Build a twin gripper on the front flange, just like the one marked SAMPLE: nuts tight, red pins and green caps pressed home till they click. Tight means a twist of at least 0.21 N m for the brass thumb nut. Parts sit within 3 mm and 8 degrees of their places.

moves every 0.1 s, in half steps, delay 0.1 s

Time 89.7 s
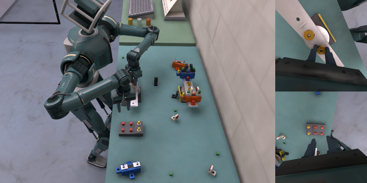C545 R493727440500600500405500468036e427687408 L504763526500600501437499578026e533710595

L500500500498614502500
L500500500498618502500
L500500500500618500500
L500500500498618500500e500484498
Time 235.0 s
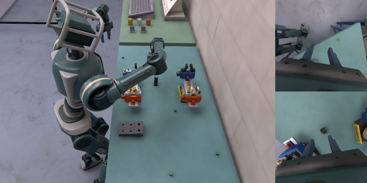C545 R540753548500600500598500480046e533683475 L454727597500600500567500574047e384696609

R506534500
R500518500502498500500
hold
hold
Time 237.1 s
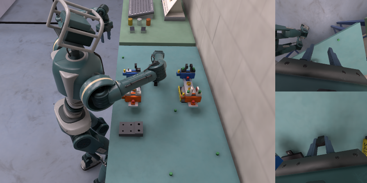C545 R542774548500600501600500494024e534695477 L454727597500600500567500574047e384696609

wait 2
R500484500
R500466500
R500442500
R500422500
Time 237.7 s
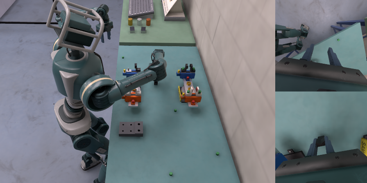C545 R542771548500600501600500495024e534693477 L454727597500600500567500574047e384696609

R502414500
R500414500
R496414500
R488412500498508500500e486448496
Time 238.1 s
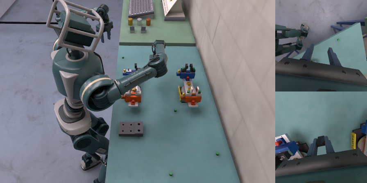C545 R542753548500600501600500494024e534684474 L454727597500600500567500574047e384696609

R470416500500538500500
R450422500500568500500
R432440497500582502500
R416458497500586502500
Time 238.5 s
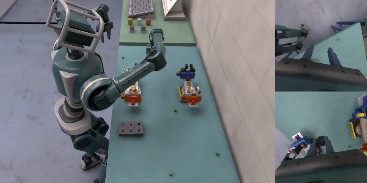C545 R535734548501600501594500467024e531672473 L454727597500600500567500574047e384696609

R406476495498588500500
R402488495498588500500e464450508
R402494497500588502500e458450512
R406500495500584502500
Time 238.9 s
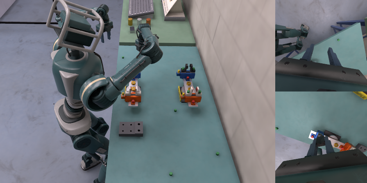C545 R515728547501600500554500416024e524661473 L454727597500600500567500574047e384696609

R426522495500568500500
R452540498500550500500
R478544500500528502500
R494534500
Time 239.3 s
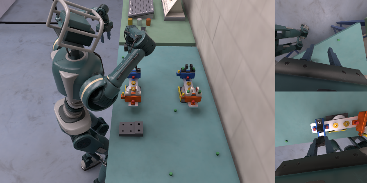C545 R499733546501600500505500400024e516654477 L454727597500600500567500574047e384696609

R500520500
hold
hold
hold
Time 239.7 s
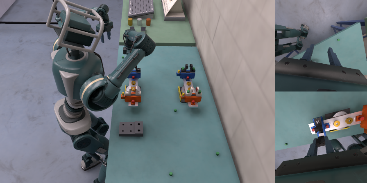C545 R498738546500600500501500400024e517656478 L454727597500600500567500574047e384696609

R500504500
R500510498500498500500
R500516498
R502518500
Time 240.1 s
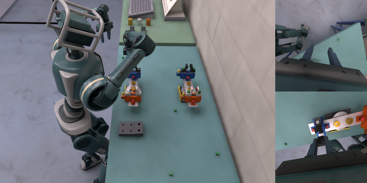C545 R498739546500600500502500400024e517656479 L454727597500600500567500574047e384696609

R500516500
R498512500
R498508500
R500506500
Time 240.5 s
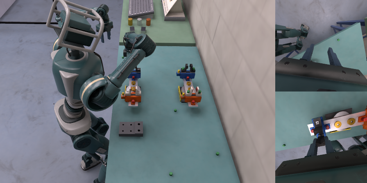C545 R498742546500600500502500400024e517658480 L454727597500600500567500574047e384696609

R500504500
hold
hold
R500504500
R500510500
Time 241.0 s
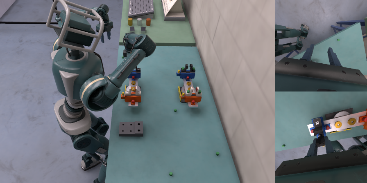C545 R498743546500600500502500400024e517658480 L454727597500600500567500574047e384696609

R500512500
R500512500
hold
hold
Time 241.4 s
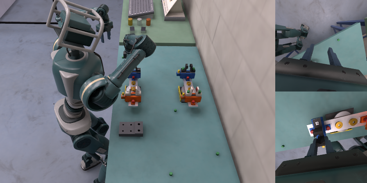C545 R498745546500600501502501400024e518659480 L454727597500600500567500574047e384696609

R500504500500500500515
R500504500500500500508
hold
hold
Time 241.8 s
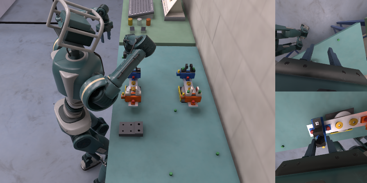C545 R498745546500600500502500400032e518659481 L454727597500600500567500574047e384696609

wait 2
R500484500
R500466500
R500442498500500500505
R504426492500498500500
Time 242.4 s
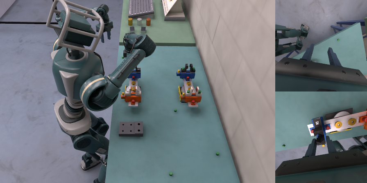C545 R498742546500600500502500400032e517658480 L454727597500600500567500574047e384696609

R514434462500490500500
R525454428500478500497
R531482406500472500500
R535504394498472500500
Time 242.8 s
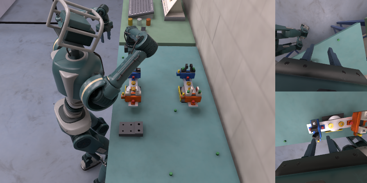C545 R501728537501600501511501401034e520652468 L454727597500600500567500574047e384696609

R537512388498472500500
R539514384498470500500
R539512386498470500500e523518384
R537512386498470500500e515524380
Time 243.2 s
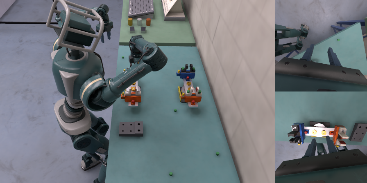C545 R509730513501600501532501405034e528653444 L454727597500600500567500574047e384696609

R537514388498470500500e509536376
R539514388500470500500e499548372
R539512388498470500500e489558372
R537512386498470500500e481580372
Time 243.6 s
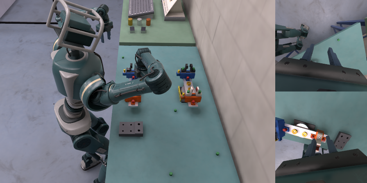C545 R518733489501600501553501415034e530661416 L454727597500600500567500574047e384696609

R537514386498470500500e471600374
R539514386498470500500e457606386
R539512386498470500500e441606395
R539512384498470500500
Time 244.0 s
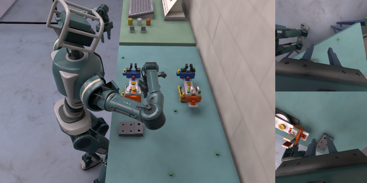C545 R526735464500600501571501430034e523682388 L454727597500600500567500574047e384696609

R539514386498470500500
R539514386498470500500e424598447
R539512386496470500500e428572463
R539512384496470500500e426544467
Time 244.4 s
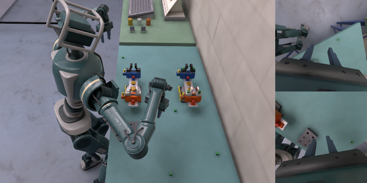C545 R536739436500600502587501451034e503710370 L454727597500600500567500574047e384696609

R539512386498470498500e428520471
R539514384498470498500e434498475
R541514382498470500500e444480479
R541516384498472500500e450466482
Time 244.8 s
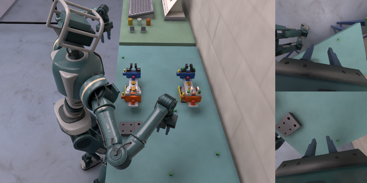C545 R543741414500600501595500469034e491712365 L454727597500600500567500574047e384696609

R537528392498472498500e462468488
R533542404498472498500
R527562422498474498500
R521580442498476500500
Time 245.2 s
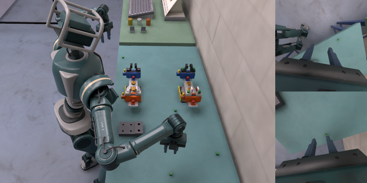C545 R551747391500600501600500491034e482707362 L454727597500600500567500574047e384696609

R514590464498486500500e498502500
R508588480e498506500
R502568492e498506500
R500544498e500502500
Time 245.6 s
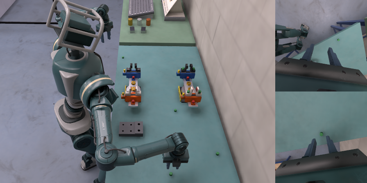C545 R554766382500600500600500502034e481707362 L454727597500600500567500574047e384696609

R502520500
hold
R500500500
hold
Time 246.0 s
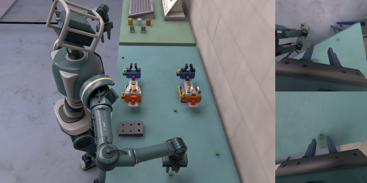C545 R554772382500600500600500502034e482707362 L454727597500600500567500574047e384696609

R500502500
R500510500
R500518500500498500500
R500526500
R498530500
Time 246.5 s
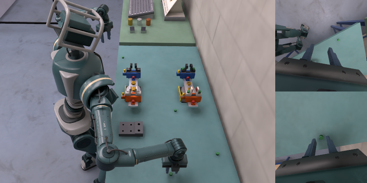C545 R554774382500600500600500502034e482707362 L454727597500600500567500574047e384696609

R498526500
R500518500
hold
R500502500
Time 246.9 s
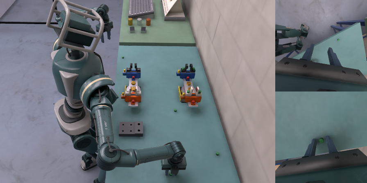C545 R554779382500600500600500503034e483707362 L454727597500600500567500574047e384696609

hold
hold
R500500500500500500466
hold
hold
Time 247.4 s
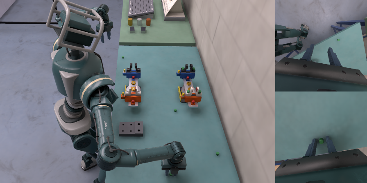C545 R554780382500600500600500502022e483707362 L454727597500600500567500574047e384696609

hold
hold
hold
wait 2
R500484500
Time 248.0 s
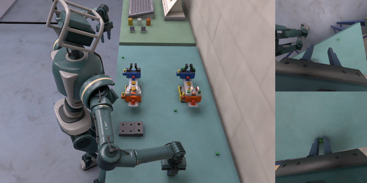C545 R554780382500600500600500502015e483707362 L454727597500600500567500574047e384696609

R498464506500498500500
R488448530500490500500e488502498
R479438558500482500500e488504498
R471444584500474502500e500504500
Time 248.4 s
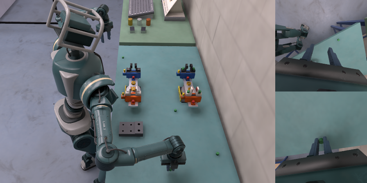C545 R552771387501600500600499508015e481706362 L454727597500600500567500574047e384696609

R465458602500472502500
R463464610502472502500
R459464612502470502500
R459464612502470502500e548498512
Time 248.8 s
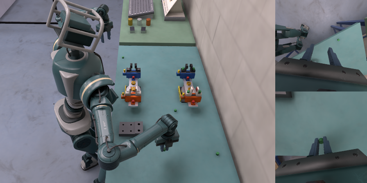C545 R544761409501600500596499529015e484706362 L454727597500600500567500574047e384696609

R461466612502470500500e562496519
R461464612502470500500e574488527
R459464612500470502500e590482537
R461462612500470502500
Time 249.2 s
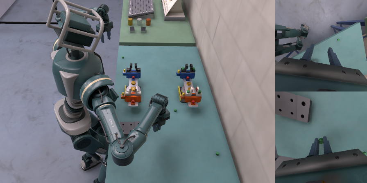C545 R535752433501600500587499550015e496704366 L454727597500600500567500574047e384696609

R461466610502470502500
R461464610502472502500
R461464612502472500500
R461464614502470500500e593454609
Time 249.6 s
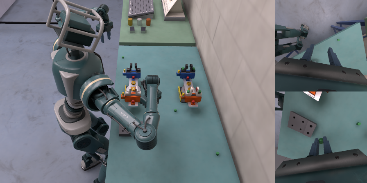C545 R526745457501600500573500568015e519698380 L454727597500600500567500574047e384696609

R459464614502470502500e581450623
R459464612502470502500e565454629
R461464614502470502500e549452632
R461462614502470500500e535456634
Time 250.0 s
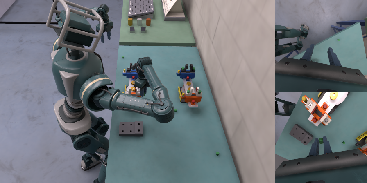C545 R517737482501600500555500583015e537688406 L454727597500600500567500574047e384696609

R461464614502470500500e521464634
R461464612502472502500e507470628
R461464610502472502500e493472624
R461462612502470500500e483474622
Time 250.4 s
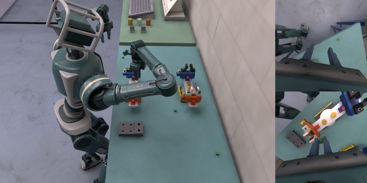C545 R507727509500600500533500594015e541677443 L454727597500600500567500574047e384696609

R461464612502470500500e473478618
R461472612502470500500e465484614
R463486608502472500500e459494606
R467518596502474500500e463510590
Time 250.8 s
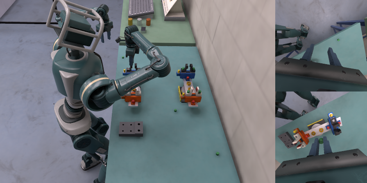C545 R499721531500600500513500599015e536674462 L454727597500600500567500574047e384696609

R475550578502476500500
R486576550502484500500
R494586526
R500572510502498500500
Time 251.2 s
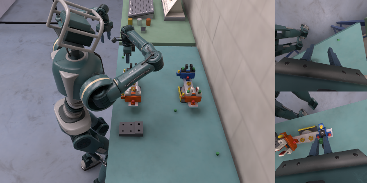C545 R493733545500600500498500600015e530679479 L454727597500600500567500574047e384696609

R502548502
R502524500
hold
hold
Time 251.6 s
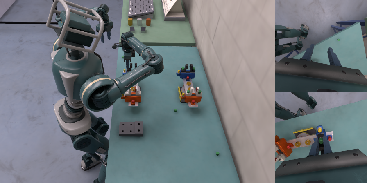C545 R494742546500600500498500600015e531685480 L454727597500600500567500574047e384696609

hold
R500504500
R502508500
R502510500
R504508500
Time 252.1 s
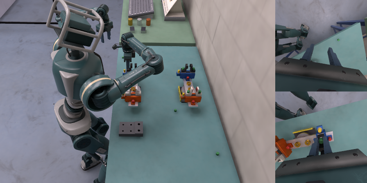C545 R494744546500600500498500600015e531685480 L454727597500600500567500574047e384696609

R502508500
R500508500
hold
hold
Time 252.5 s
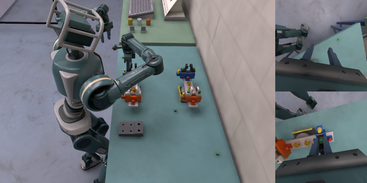C545 R494745546500600500498500600015e531686480 L454727597500600500567500574047e384696609

hold
R500508500
R500516500
R500518500
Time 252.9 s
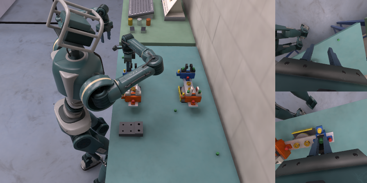C545 R494746546500600501498499600015e531687480 L454727597500600500567500574047e384696609

R502520500
R502522500
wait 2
R502514500
R502508500
R502504500
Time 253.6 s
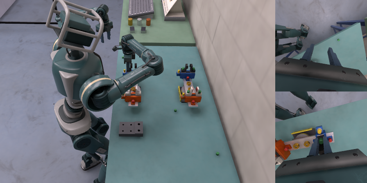C545 R494746546500600501498499600015e531687481 L453727596500600500567500574047e384696609

R502500500
R502498500
hold
hold
R500500500
R500502500
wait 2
R502504500500500500514
R502504500500500500509
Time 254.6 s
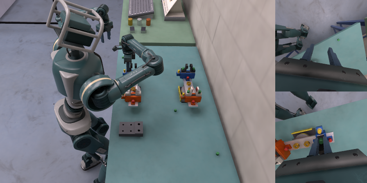C545 R494746546500600500498500600015e531687481 L454727597500600500567500574047e384696609

hold
R500504498
hold
hold
R500486498500500500510
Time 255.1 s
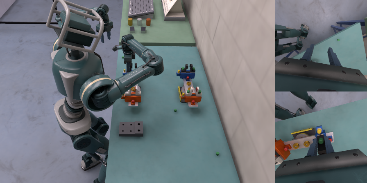C545 R494746546500600501498499600024e531687481 L454727597500600500567500574047e384696609

R500468498
R500442500
R504424496
R520422478500504500500
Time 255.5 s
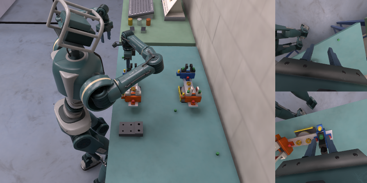C545 R494737546500600501498499600034e531684480 L454727597500600500567500574047e384696609

R538434458500508498500
R559466439498512496500
R575500421498514496500
R579518415500514496500e539508400
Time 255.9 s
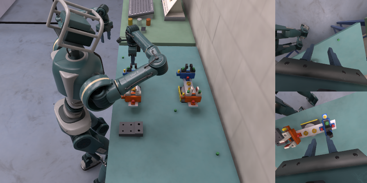C545 R504726535503600500505500600034e534677470 L454727597500600500567500574047e384696609

R581524413500514496500e531508396
R579524413498514496500
R581524413498514496500
R581524413498514496500
